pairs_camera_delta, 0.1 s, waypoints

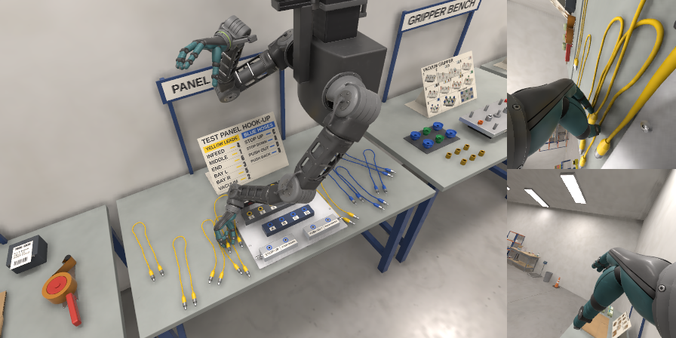R -152 -272 863, -24 97 -6, -59 -19 -78, 96, tips 15 -12 123, 21 106 124, 4 106 125, -13 107 122. L -110 319 1287, 28 96 3, 94 -28 21, 14, tips 14 -26 124, 15 -66 125, 7 -44 74, -10 -40 66. Base. Camera 1109, -9 -73 -68

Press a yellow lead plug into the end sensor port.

R: position x=+0 y=+0 z=+0 rotation rx=+0.3 ry=+0.2 rz=-0.3 | L: position x=+2 y=+1 z=-1 rotation rx=+1.2 ry=+2.4 rz=-2.7 grip=-2 thumb thumb_x=+1 thumb_y=-3 thumb_z=-1 index index_x=+0 index_y=+3 index_z=-1 middle middle_x=+0 middle_y=+0 middle_z=+0 ring ring_x=+0 ring_y=+0 ring_z=-1 | base forward=+0 left=+0 turn_left=+0.0
